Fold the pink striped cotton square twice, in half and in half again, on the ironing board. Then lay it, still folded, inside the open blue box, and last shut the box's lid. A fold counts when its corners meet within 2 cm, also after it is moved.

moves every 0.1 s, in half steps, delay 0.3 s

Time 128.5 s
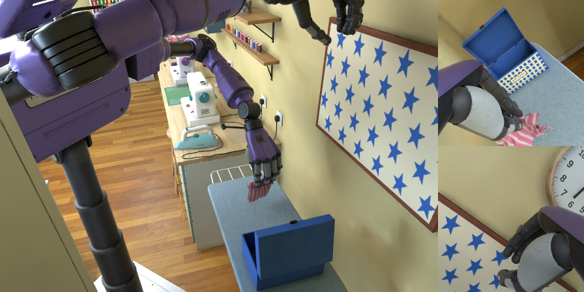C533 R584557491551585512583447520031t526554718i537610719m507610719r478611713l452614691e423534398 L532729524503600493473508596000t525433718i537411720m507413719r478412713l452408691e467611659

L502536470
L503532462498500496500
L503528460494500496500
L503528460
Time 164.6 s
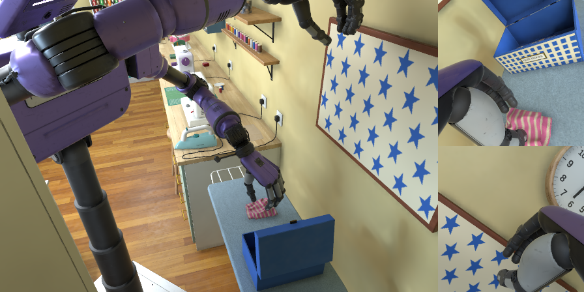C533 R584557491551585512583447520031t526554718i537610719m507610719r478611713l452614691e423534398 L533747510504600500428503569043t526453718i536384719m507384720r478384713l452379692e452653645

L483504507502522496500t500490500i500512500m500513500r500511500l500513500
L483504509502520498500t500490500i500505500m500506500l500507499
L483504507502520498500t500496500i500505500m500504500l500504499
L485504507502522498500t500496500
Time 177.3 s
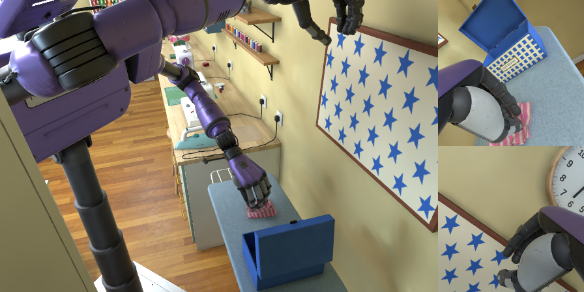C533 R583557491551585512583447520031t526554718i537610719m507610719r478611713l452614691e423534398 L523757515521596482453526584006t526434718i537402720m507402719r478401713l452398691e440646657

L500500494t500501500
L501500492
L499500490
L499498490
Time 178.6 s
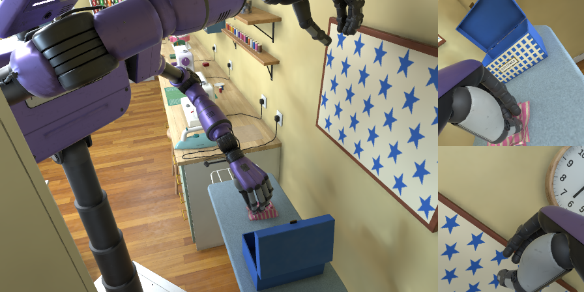C533 R583557490551585512583447520031t526554718i537610719m507610719r478611713l452614691e423534398 L524758511521596482453525585006t526434717i537402720m507402719r478401713l452398691e442649654

L496488502
L496478502t501501500
L494472506t500500499
L489476515
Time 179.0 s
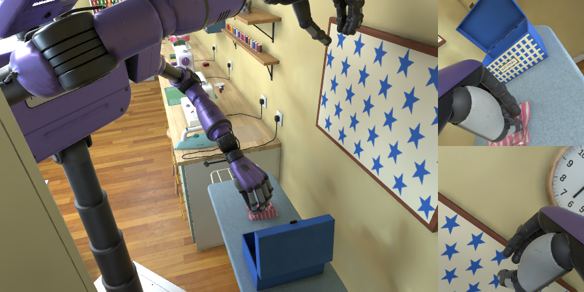C533 R584557490551585512583447520031t526554718i537610719m507610719r478611713l452614691e423534398 L525756511521596482453526584006t527434718i537402720m507402719r478401713l452398691e441648654

L488484523
L486492527
L488498525
L488500521
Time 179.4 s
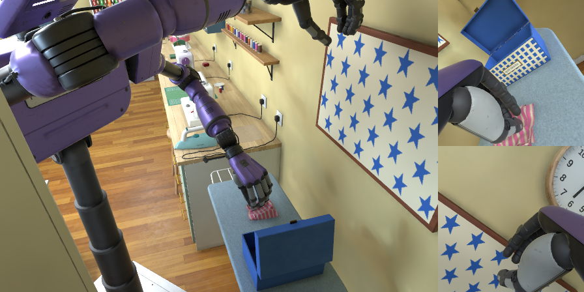C533 R583557490551585512583447520031t526554718i537610719m507610719r478611713l452614691e423534398 L523752514521596482453526584006t527434717i537402720m507402719r478401713l452398691e441644658

L491500513
hold
hold
hold
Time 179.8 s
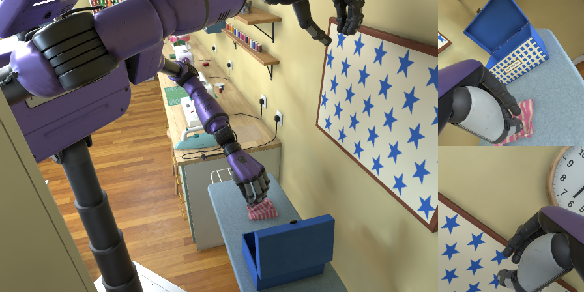C533 R583557490551585512583447520031t526554718i537610719m507610719r478611713l452614691e423534398 L521752518521596482453526584006t527434717i537402720m507402719r478401713l452398691e439641661

L494504502
L492510505
L492516505
L494516502
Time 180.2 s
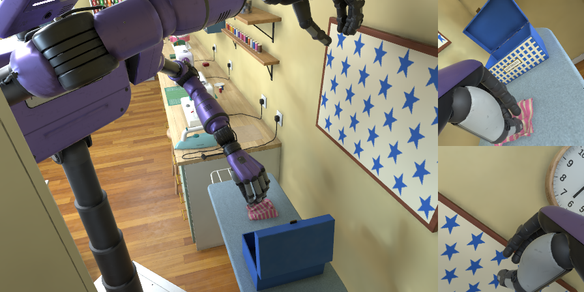C533 R584557490551585512583447520031t526554718i537610719m507610719r478611713l452614691e423534398 L521752518521596482453526585006t527434717i537402720m507402719r478401713l452398691e439641660

L494514502
L496510502
L496510502
L496508502
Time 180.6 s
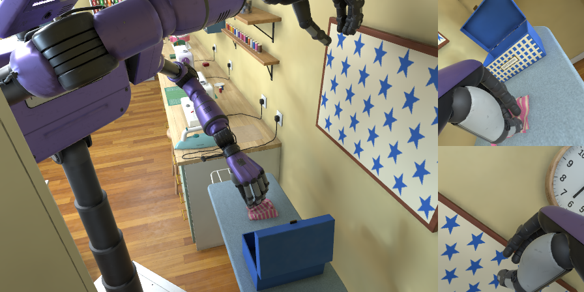C533 R584557490551585512583447520031t526554718i537610719m507610719r478611713l452614691e423534398 L521756518521596482453526585006t527434717i537402720m507402719r478401713l452398691e438643660

hold
L496500500
hold
hold
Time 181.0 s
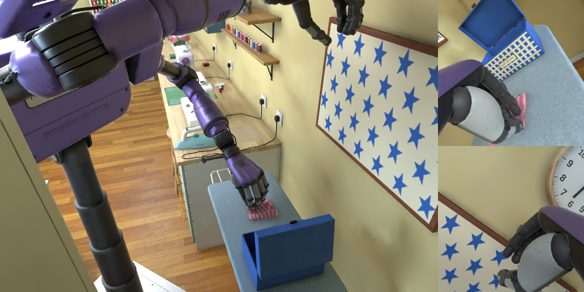C533 R584557490551585512583447520031t526554718i537610719m507610719r478611713l452614691e423534398 L521758519521596482453526585006t526434717i537402720m507402719r478401713l452398691e437644659

L494500504
L495500508
L493500511t500501501
L493500511
L493500511
L491502513
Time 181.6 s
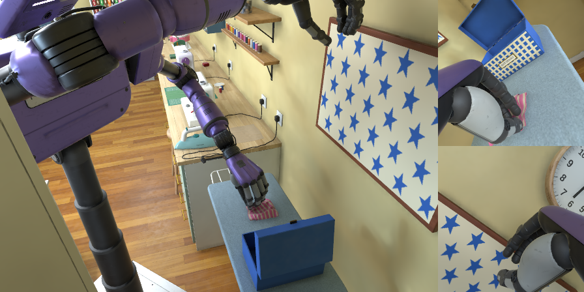C533 R584557490551585512583447520031t526554718i537610719m507610719r478611713l452614691e423534398 L520758520521596482453526584005t526434717i537402720m507402719r478401713l452398691e437643660

L493502511
L493502509
L492502507t499503501
hold
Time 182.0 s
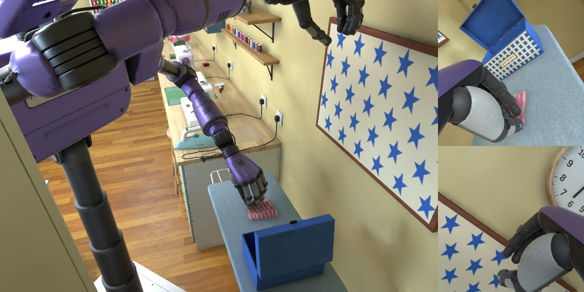C533 R584557490551585512583447520031t526554718i537610719m507610719r478611713l452614691e423534398 L519758522521596482453526584004t527433718i537402720m507402719r478401713l452398691e435642661

Lt499504501
Lt499505501
L496498502
L496488502t500506501
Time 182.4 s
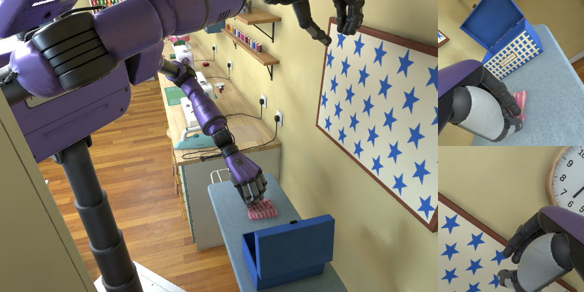C533 R583557490551585512583447520031t526554718i537610719m507610719r478611713l452614691e423534398 L519758523521596482453526584004t526432718i537402720m507402719r478401713l452398691e435641661

L500474498500498502500t500505500
L511464487502490504500t501500500
L520462478505484508500t501497499
L528466474507480512500
L532470471507480512500
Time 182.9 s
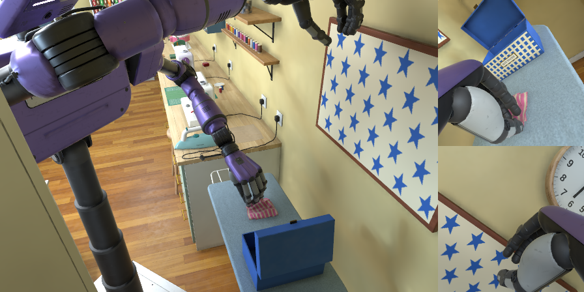C533 R584557491551585512583447520031t526554718i537610719m507610719r478611713l452614691e423534398 L520755523520596483451525584010t526438718i537402720m507402719r478401713l452398691e435641662

L526476476505484508500t500499500
L519478483502486506500
L507486491
hold
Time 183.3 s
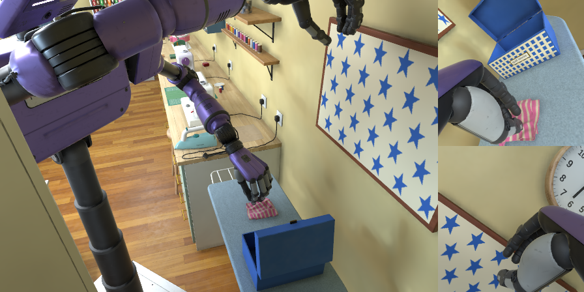C533 R584557490551585512583447520031t526554718i537610719m507610719r478611713l452614691e423534398 L527748517513599492436514576006t526435717i537402720m507402719r478401713l452398691e440648655

L496500504
hold
hold
hold
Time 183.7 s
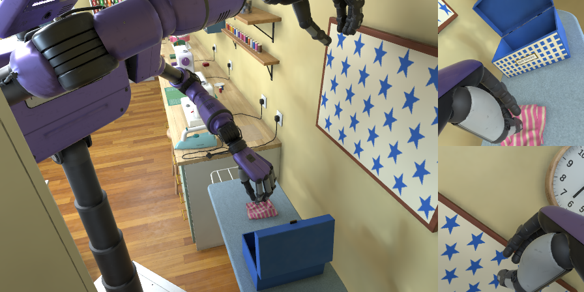C533 R583557490551585512583447520031t526554718i537610719m507610719r478611713l452614691e423534398 L528746515511599493433513573006t527434718i537402720m507402719r478401713l452398691e441650654

L515502511496498496500
L534508521491496491500
L548514528489494489500
L555516532487494487500
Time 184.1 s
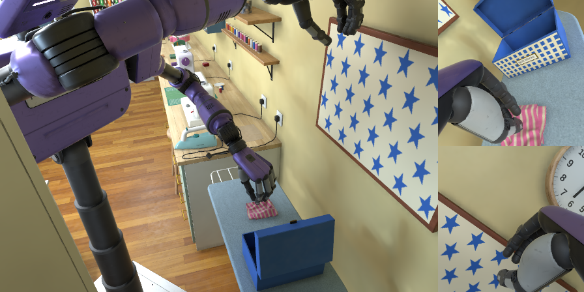C533 R584557490551585512583447520031t526554718i537610719m507610719r478611713l452614691e423534398 L528747515512599492434514573006t527434718i537402720m507402719r478401713l452398691e440650654

L552516530487494487500
L544518529489494489500
L528528520495494492500
L515532511498496494500
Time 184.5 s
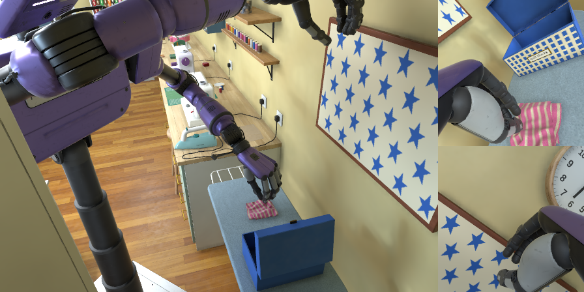C533 R584557491551585512583447520031t526554718i537610719m507610719r478611713l452614691e423534398 L542750521522596482433528569006t527434718i537402720m507402719r478401713l452398691e434652654

L504528504
L498520500
L498510498502498498500
L498502494
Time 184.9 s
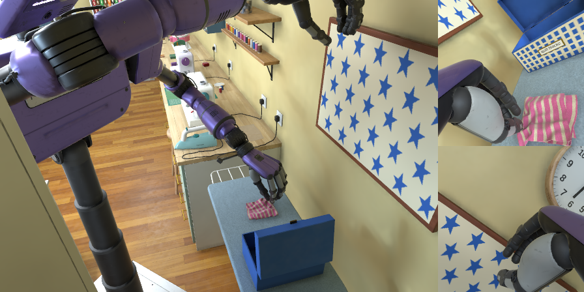C533 R584557490551585512583447520031t526554718i537610719m507610719r478611713l452614691e423534398 L547756524525595479432532566006t526434718i537402720m507402719r478401713l452398691e432656652

L499498488
L501498484
L499500484t500501500
L497498486
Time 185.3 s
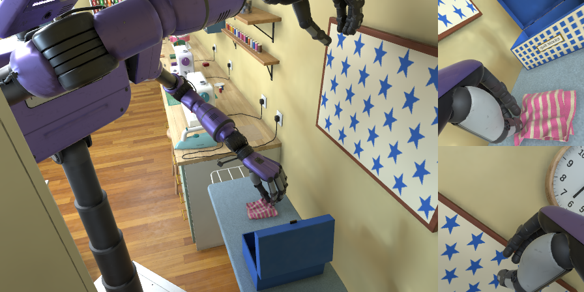C533 R583557490551585512583447520031t526554718i537610719m507610719r478611713l452614691e423534398 L547758523526595480432532566006t526434717i537402720m507402719r478401713l452398691e431659650

L497498488
L499498488
L497500488
L495500490
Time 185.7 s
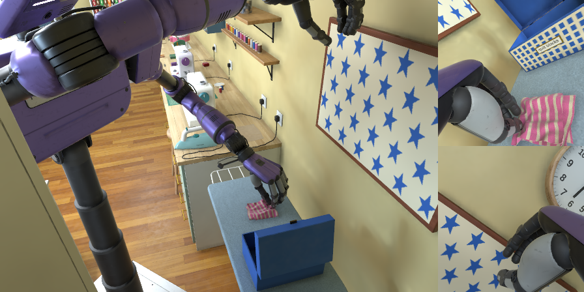C533 R584557490551585512583447520031t526554718i537610719m507610719r478611713l452614691e423534398 L548758519526595481432532566006t526434717i537402720m507402719r478401713l452398691e432661648

L496498494
hold
hold
hold
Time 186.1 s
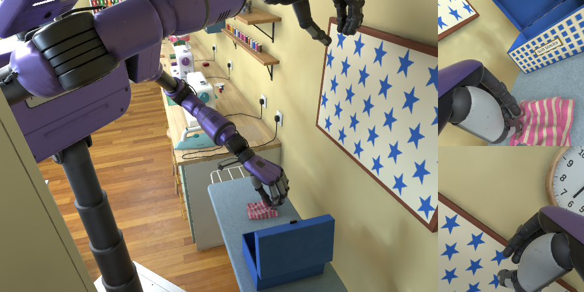C533 R584557490551585512583447520031t526554718i537610719m507610719r478611713l452614691e423534398 L548758517526595481432532566006t526434717i537402720m507402719r478401713l452398691e432663646

L496482500
L492466499500504500500
L479464494506512504500
L465472489511522507500
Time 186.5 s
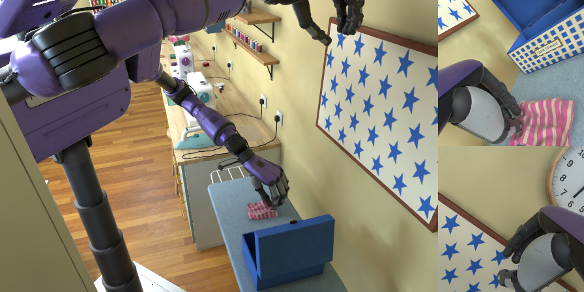C533 R584557490551585512583447520031t526554718i537610719m507610719r478611713l452614691e423534398 L548755516526594480432533566006t526434717i537402720m507402719r478401713l452398691e432662647

L459478487511526509500
L459480489511526511500
L461484493511526511500
L465482493507522512500
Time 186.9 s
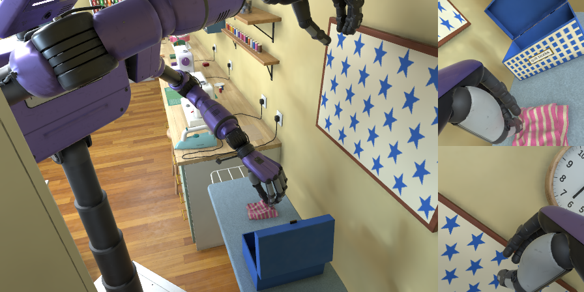C533 R583557490551585512583447520031t526554718i537610719m507610719r478611713l452614691e423534398 L541750514520597484441526577006t526435717i537402720m507402719r478401713l452398691e445648653

L470486496505518510500
L476488498503514508500
L484492501500508504500
hold
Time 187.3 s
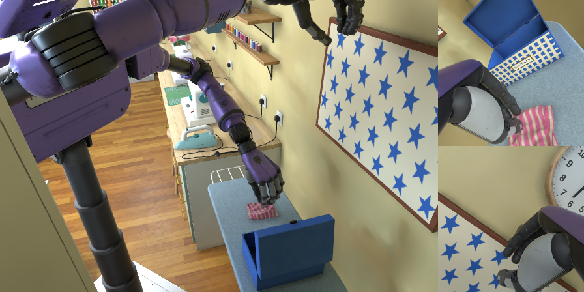C533 R583557490551585512583447520031t526554718i537610719m507610719r478611713l452614691e423534398 L534748512512599489453515587006t526435717i537402720m507402719r478401713l452398691e462632653

L494498502498500502500
hold
hold
L498502498502502500500t500504500i500495500m500496500r500496500l500495500
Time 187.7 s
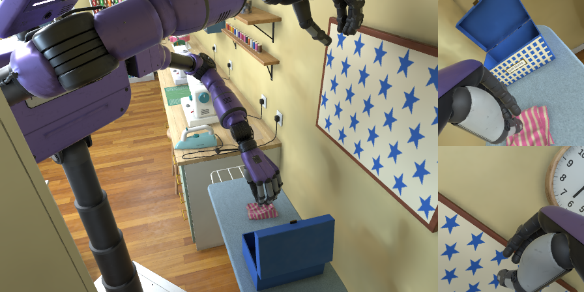C533 R584557490551585512583447520031t526554718i537610719m507610719r478611713l452614691e423535398 L532747512510599489456514589006t526435717i537402720m507402719r478401713l452398691e465629653

L500504494504506502500t500513500i500487500m500487500r500487500l500487500
L501504488504508502500t500520500i500482500m500480500r500488499l500486501
L503502488506510502500t500517500i500483500m500483500r500487499l500485500
L501504486506510504500t500510500r500489500l500489500
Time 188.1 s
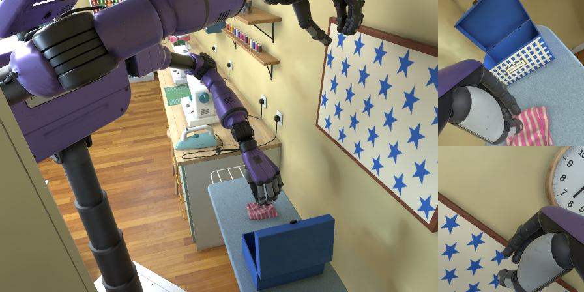C533 R583557491551585512583447520031t526554718i537610719m507610719r478611713l452614691e423534398 L532748511508599491458512590016t526439717i537397719m507396719r478395713l452392691e467629652

L503502484506512504500e541518457
L503504484506512504500
L503502484504510502500
L501504486504510502500
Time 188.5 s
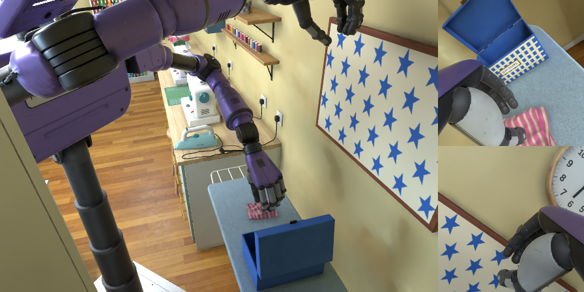C533 R583557490551585512583447520031t526554718i537610719m507610719r478611713l452614691e423534398 L533750508505600496466506594050t526456717i537380719m507380719r478380713l452376691e473629647

L501504486504510502500
L503504486504508502500
L501508488504506502500
L501514492502506500500
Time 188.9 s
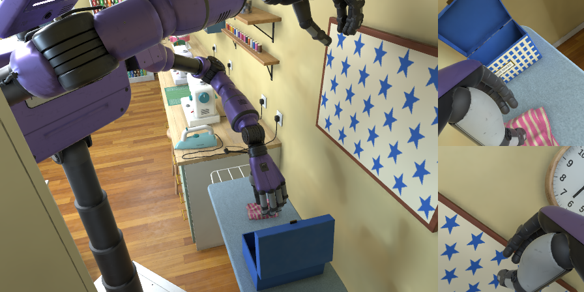C533 R584557490551585512583447520031t526554718i537610719m507610719r478611713l452614691e423534398 L534751505503600500475501597051t526457717i537380719m507380719r478379713l452375691e478632641

L500520494502504500500
L496522498
L498520500
L498518502498500498500
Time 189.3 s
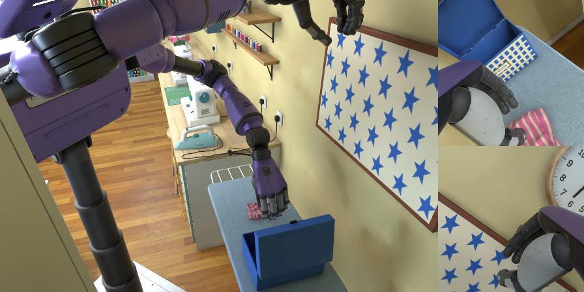C533 R584557490551585512583447520031t526554718i537610719m507610719r478611713l452614691e423534398 L535755502501600503480497598051t526457717i537380719m507380719r478379713l452375691e480635637

L496516502
L496512502
L498510502
hold
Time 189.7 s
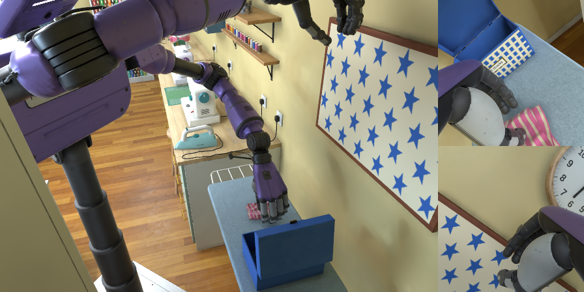C533 R584557490551585512583447520031t526554718i537610719m507610719r478611713l452614691e423534398 L535759502501600503480498598051t526457717i537380719m507380719r478379713l452375691e479638636

Li500498501
Li500497501
hold
Lt500496501i500502501m500505500r500504500l500504500
L498506506t500495500i500504500r500505500l500505500
